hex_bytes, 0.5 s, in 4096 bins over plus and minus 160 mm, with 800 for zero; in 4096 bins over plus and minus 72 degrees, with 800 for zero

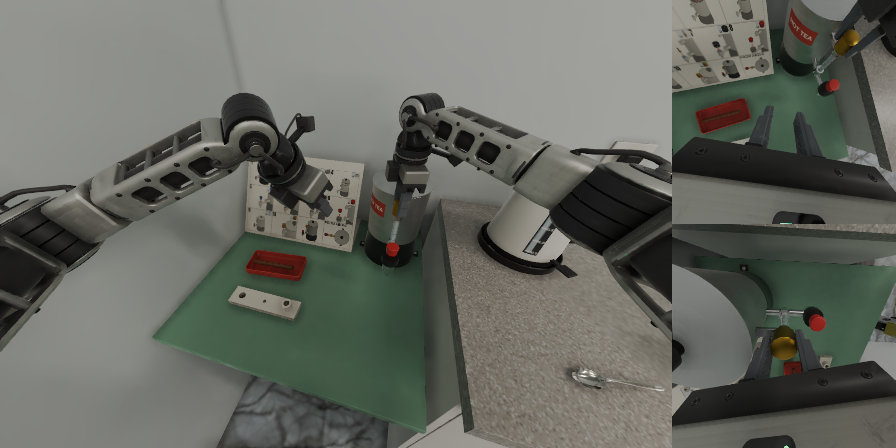R 154 315 439, 0 100 0, 0 0 -100, 32. L -34 263 370, 34 85 41, 77 0 -64, 29. Base. Head 5 40. Camera 582, 0 64 77, 100 0 0

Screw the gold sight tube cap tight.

800800804802801BFB928800800800800800800BB6800800800800800
